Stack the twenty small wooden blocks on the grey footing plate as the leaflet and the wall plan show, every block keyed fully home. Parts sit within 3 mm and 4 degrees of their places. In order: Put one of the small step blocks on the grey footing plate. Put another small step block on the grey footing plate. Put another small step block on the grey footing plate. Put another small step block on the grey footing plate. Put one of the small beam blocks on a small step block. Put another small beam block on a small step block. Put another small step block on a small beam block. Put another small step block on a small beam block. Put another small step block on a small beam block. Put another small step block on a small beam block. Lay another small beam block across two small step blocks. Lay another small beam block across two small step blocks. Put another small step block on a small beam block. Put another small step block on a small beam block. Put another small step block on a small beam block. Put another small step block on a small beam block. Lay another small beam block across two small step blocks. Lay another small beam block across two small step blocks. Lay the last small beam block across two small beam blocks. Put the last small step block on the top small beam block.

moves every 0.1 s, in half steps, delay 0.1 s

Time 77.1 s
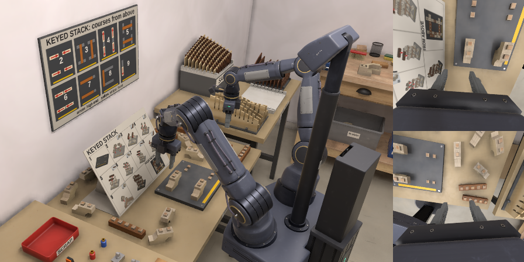C531 R551718636501600500517500599052e618632606 L482736578493600505590508457052e510639510

R494526532501472503500 L453426473503500508500
R494526532499472502500 L446430474505500509500
R492526531500474500500 L443436475505500510500
R490526530502474501500 L437442479504500512500
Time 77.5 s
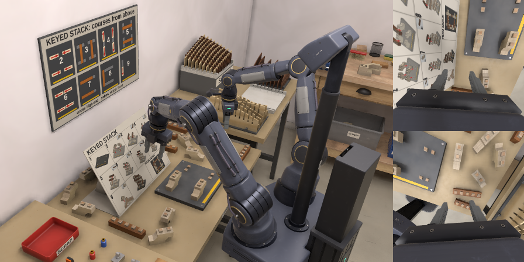C531 R549724644500600499496501600052e614636612 L471720572486599508589516457052e513635501

R489524532502474501500 L430446485504500512500
R491522533500474500500 L426450490506500513500
R492524531500474500500 L425456494506498513500
R492524531502474501500 L419464498506498513500
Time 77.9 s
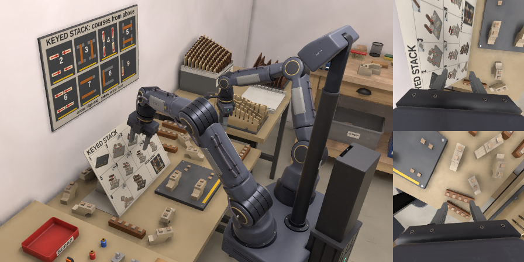C531 R547730651500600500476501597052e610641617 L456708569478597512587525458052e512635498

R492524531502472501500 L413468502506500513500
R494526532500474500500 L412470504506500513500
R495528530500474500500 L414472505506500513500
R494532532500472500500 L412472504507500514500
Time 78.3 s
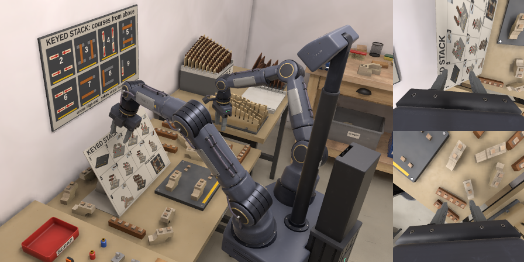C531 R545736658500600500457500590052e607647622 L437701570469594515585535460052e507639502

R493536534502474501500 L412472504507500514500
R493546529502482501500 L419474503506500513500
R493552523500488500500 L426476503506498513500
R496548516500494500500 L438480504505498510500
